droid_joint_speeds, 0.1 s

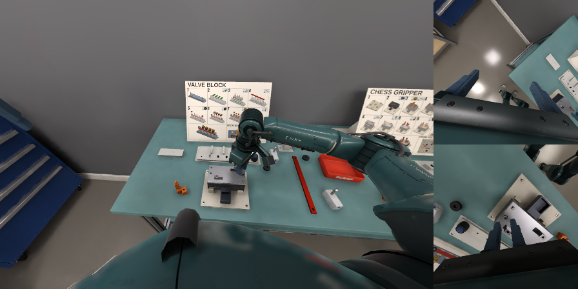R joints 62 43 -71 114 -109 97 28, 401 -160 954, 0 0 -100, -62 78 0, 20. L joints -2 119 17 111 -69 81 -134, 403 400 1210, 24 8 -97, 34 -94 0, 110. Torso joints 464. Base. Head -10 45. Camera 109 -14 1394, 70 -12 -71, -17 -98 0

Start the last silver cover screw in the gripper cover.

[0.19, -0.29, -0.04, -0.39, 0.06, 0.04, -0.71, 0.81, 0.00, 0.00, 0.00, 0.00, 0.00, 0.00, 0.00, 0.00, 0.000, 0.000, 0.000, 0.00, 0.00, 0.00]
